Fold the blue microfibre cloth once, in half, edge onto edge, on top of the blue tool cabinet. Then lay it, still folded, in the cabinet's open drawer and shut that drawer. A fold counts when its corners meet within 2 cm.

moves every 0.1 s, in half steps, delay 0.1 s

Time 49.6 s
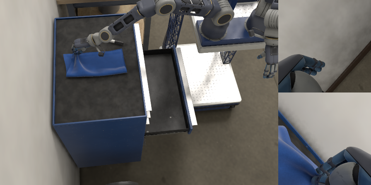C562 R426831484459591496409459492001t513530605i518544606m506544607r490538602e536758509 L644771430500600500487500599081t513510603i518411604m503411605r489410602e677704527

hold
hold
R500494503
R500492503t501517493i499493497m498495496r499506501
R500490503t500498498i500509500m497510499r499515501
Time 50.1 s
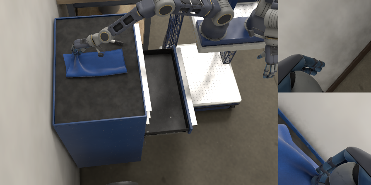C562 R425831484459591496409459492001t513530605i518544606m506544607r490538602e536759509 L644771430500600500488500599081t513510603i518411604m503411605r489410602e677704527

R502490504t499484499i500520499m499522499r498526500
R502490504t500480499i500519499m499519499r500520500
R500490503i500516499m499514499r501511499
R500490503501500498500t500492500i500507500r501507499
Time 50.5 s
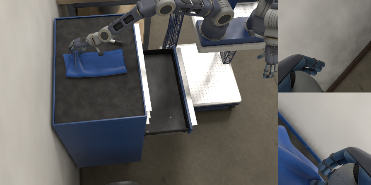C562 R425830484459591496409459492029t513519604i518560605m504561606r488561603e536758509 L644771430500600500488500599081t513510603i518411604m503411605r489410602e677704527

R499486504500500497500t500498500i500502500
R499474504500498493500r500503500
R500462503500498490500
R508458499501496486500
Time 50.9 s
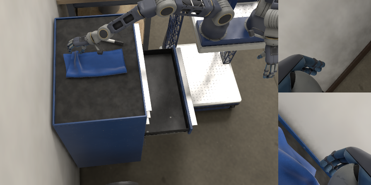C562 R425827485462592496408462491043t513512604i518567605m503567605r489567602e537757505 L644771430500600500487500599081t513510603i518411604m503411605r489410602e677704527

R522466504503496480500
R538474506505496474500
R548482509503496470500
R553488509503496470500
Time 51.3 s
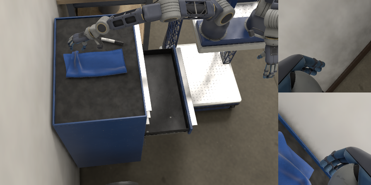C562 R431820485479598497403478487043t513512604i518567605m503567605r489567602e543754494 L644771430500600500488500599081t513510603i518411604m503411605r489410602e677704527

R551490508503496472500e516484485
R544492505502496477500
R532494504503498482500
R518494506
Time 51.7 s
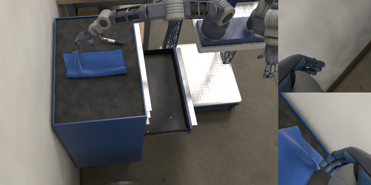C562 R441818486496600499401495484043t513512604i518567605m503567605r489567602e546752492 L644771430500600500487500599081t513510603i518411604m503411605r489410602e677704527

R508496503501500496500
hold
hold
R521502496
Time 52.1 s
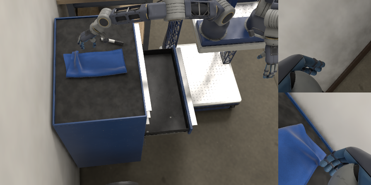C562 R443818487500600500401500484043t513512604i518567605m503567605r489567602e547751491 L644771430500600500488500599081t513510603i518411604m503411605r489410602e677704527

R543506489
R565506483
R579508481
R588510479
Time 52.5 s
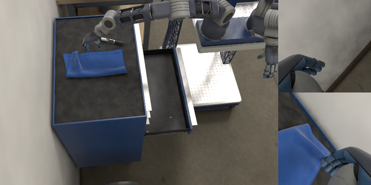C562 R451819484500600500401500484043t513512604i518567605m503567605r489567602e552745489 L644771430500600500487500599081t513510603i518411604m503411605r489410602e677704527

R592512481
R586512482
R575510486
R560508490
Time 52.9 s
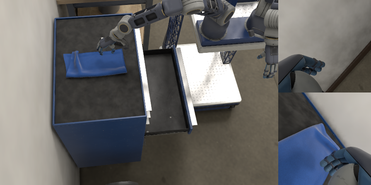C562 R472823480500600500401500484043t513512604i518567605m503567605r489567602e566731488 L644771430500600500488500599081t513510603i518411604m503411605r489410602e677704527

R545506493
R524504498
hold
hold
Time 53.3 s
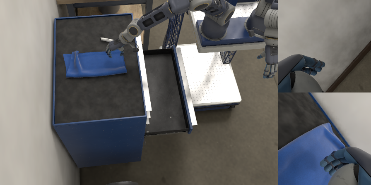C562 R479824478500600500401500484043t513512604i518567605m503567605r489567602e569729489 L644771430500600500487500599081t513510603i518411604m503411605r489410602e677704527

hold
hold
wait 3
R499508504
R499526504
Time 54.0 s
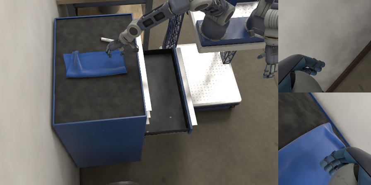C562 R479824478500600500401500484043t513512604i518567605m503567605r489567602e569729489 L644771430500600500487500599081t513510603i518411604m503411605r489410602e677704527

R499538504
R502542504
R502538504
R500532503
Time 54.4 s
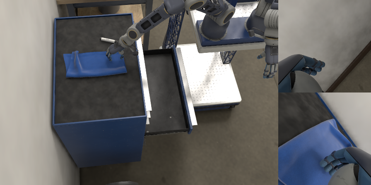C562 R479833478500600500401500484043t513512604i518567605m503567605r489567602e564730492 L644771430500600500488500599081t513510603i518411604m503411605r489410602e677704527

R500522503
R500514503
R503510502
R503508502t500501501
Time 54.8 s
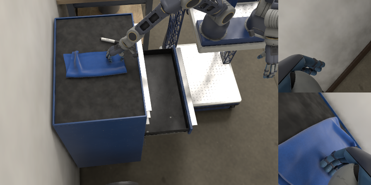C562 R479836478500600500401500484042t513511604i518566605m503566605r489567602e560731496 L644771430500600500487500599081t513510603i518411604m503411605r489410602e677704527

Ri500502501m501501501
hold
R503508502
Rt499501500
Ri500502500
R502508501t499505500i500494500m500495500r500495500
R500506503
R499506502i500494500m500495500r500495500
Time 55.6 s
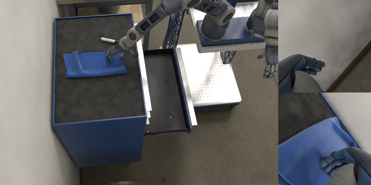C562 R479835478500600500401500484039t513513605i518564606m504565605r489565602e560732495 L644771430500600500488500599081t513510603i518411604m503411605r489410602e677704527

R499506502t500505500i500493500m500495500r500495500
R499506502t500505499i500493499m500495500r500494500
R499506502t501506499i500493499m500495500r500495500
R499506502500500500500i500493499m500495500r500494500
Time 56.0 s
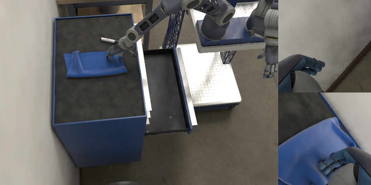C562 R478835478500600500401500484030t512516605i518558606m504559605r489559602e560732495 L644771430500600500487500599081t513510603i518411604m503411605r489410602e677704527

R499506502t500504500i500495500m500496500r500494500
R499506502t500504500i500496500m500496500r500494500
R499506502t500504500i500495500m500496500r500494500
R500506500t500505500i500495500m500496501r500494500
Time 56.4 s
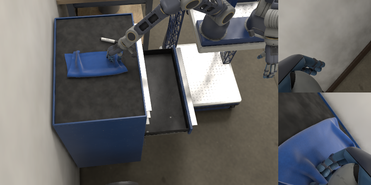C562 R477835478499600500401499484021t512520604i518552605m504553605r489552603e560732495 L644771430500600500488500599081t513510603i518411604m503411605r489410602e677704527

R498506499t500505500i500495500m500496501r500494500
Rt500505500i500494500m500496500r500494499
Rt501506500i500494500m500495500r500494499
Rt501507500i500493499m500495500r500494500
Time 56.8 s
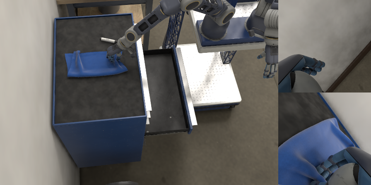C562 R476835478499600500401499484013t512522605i518547606m504548605r489545603e560733494 L644771430500600500488500599081t513510603i518411604m503411605r489410602e677704527

Rt501502500i500492498m500495500r500495500
R503508502i499495498m500494499
Ri499498499m500494499
Rm500494499
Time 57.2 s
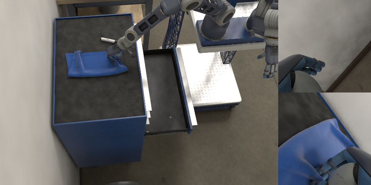C562 R476835478499600500401499484009t512522605i518543606m504544606r489540602e560733494 L644771430500600500488500599081t513510603i518411604m503411605r489410602e677704527

Rt501510498i500495498m500498499
Rt502519495i499491496m500497497
R503506502t503527491i498487494m501494496
R503504502t503528491i498487494
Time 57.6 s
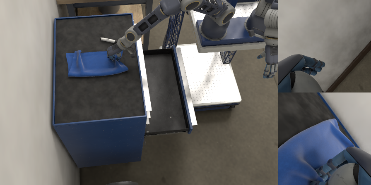C562 R476835478499600500401499484007t512522605i518540605m503542605r489539602e560733494 L644771430500600500487500599081t513510603i518411604m503411605r489410602e677704527

R502500501
R502498501
R499488502499498502500t503526490i497485493m500492496
R494472501498498503500
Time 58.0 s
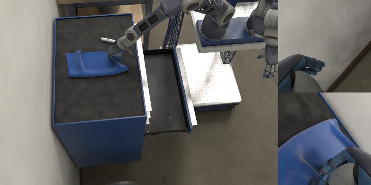C562 R477835478500600500401500484005t512525605i518541605m504543605r489539602e560733493 L644771430500600500488500599081t513510603i518411604m503411605r489410602e677704527

R488452499498496506500
R482432497498492509500
R477418498497490510500
R476412499497490510500
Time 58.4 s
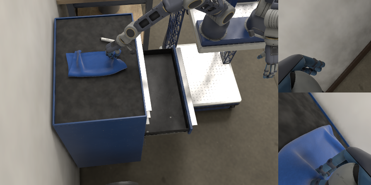C562 R474826477496600499402496481005t512525605i519541605m505543606r489539602e563730494 L644771430500600500487500599081t513510603i518411604m503411605r489410602e677704527

R480406493498490513500
R489404482498490513500
R498406473496484512500
R504410468494478511500
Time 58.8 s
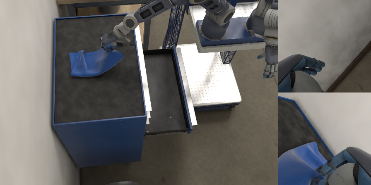C562 R469804474486599496405486473005t512525605i519541605m505543606r489539602e571723498 L644771430500600500487500599081t513510603i518411604m503411605r489410602e677704527

R511412466493472512500
R514416461493468512500e518474539
R518420456492466511500
R524424448492466511500
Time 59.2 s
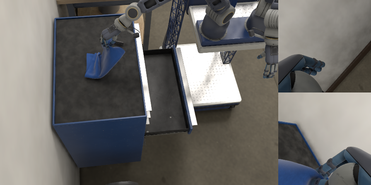C562 R471788467480597489413477457004t513525605i519541605m505543606r489539602e574718504 L644771430500600500488500599081t513510603i518411604m503411605r489410602e677704527

R529428442492466511500
R531434436492466511500
R530442433492466511500
R529448432492466511500
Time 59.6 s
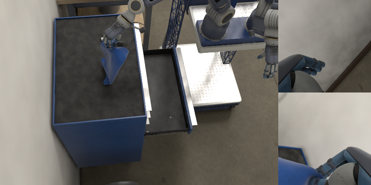C562 R477773453477595478428468438004t514525605i519542605m505543606r489539602e577715509 L644771430500600500487500599081t513510603i518411604m503411605r489410602e677704527

R526456432491464508500
R523466435491464506500
R520474433490464503500
R517478430490464503500
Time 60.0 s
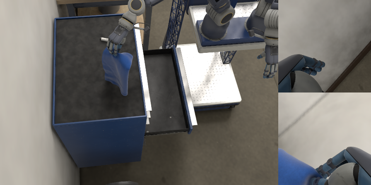C562 R482764438478592466449460424004t515526605i519542605m505543606r489539602e575716509 L644771430500600500488500599081t513510603i518411604m503411605r489410602e677704527

R516482425490464503500
R517486423490464503500
R516492425492464504500
R515496426492464504500
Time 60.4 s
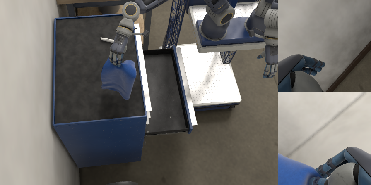C562 R487761419488589455474453415004t516526605i519542606m505542605r489539602e565724503 L644771430500600500488500599081t513510603i518411604m503411605r489410602e677704527

R513496432492466501500
R514496441492470501500
R511496456493476502500
R508496466496482502500
